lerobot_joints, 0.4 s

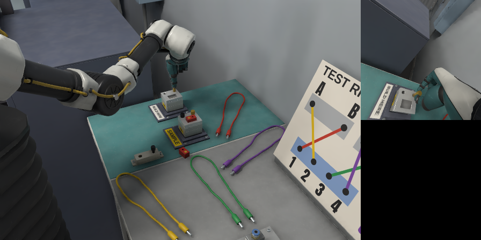R joints 44 8 58 27 -72 -37, 644 -246 99, 0 0 -100, 85 52 0, 3, tips 15 33 124, 16 57 126, 7 45 63, -10 43 56, -22 42 51. Torso joints 430. Base. Camera -284 -684 717, 72 33 -61, 39 -92 -3
{"j1.pos": 44.0, "j2.pos": 8.0, "j3.pos": 57.9, "j4.pos": 27.5, "j5.pos": -71.7, "j6.pos": -36.9, "grip.pos": 3, "thumb_x.pos": 14.9, "thumb_y.pos": 33.3, "thumb_z.pos": 124.4, "index_x.pos": 15.9, "index_y.pos": 56.8, "index_z.pos": 125.6, "middle_x.pos": 6.7, "middle_y.pos": 45.3, "middle_z.pos": 62.7, "ring_x.pos": -9.8, "ring_y.pos": 43.1, "ring_z.pos": 55.9, "little_x.pos": -21.8, "little_y.pos": 41.6, "little_z.pos": 50.6, "t1.pos": 430.0, "forward.pos": 0.0, "left.pos": 0.0, "turn_left.pos": 0.0}

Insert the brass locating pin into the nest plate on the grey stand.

{"j1.pos": 44.2, "j2.pos": 8.0, "j3.pos": 56.9, "j4.pos": 27.6, "j5.pos": -71.0, "j6.pos": -37.4, "grip.pos": 0, "thumb_x.pos": 16.1, "thumb_y.pos": 42.9, "thumb_z.pos": 121.2, "index_x.pos": 18.0, "index_y.pos": 46.9, "index_z.pos": 122.5, "middle_x.pos": 6.6, "middle_y.pos": 45.0, "middle_z.pos": 63.1, "ring_x.pos": -10.0, "ring_y.pos": 43.4, "ring_z.pos": 55.8, "little_x.pos": -21.4, "little_y.pos": 41.6, "little_z.pos": 50.6, "t1.pos": 430.0, "forward.pos": -0.1, "left.pos": -0.2, "turn_left.pos": 0.0}
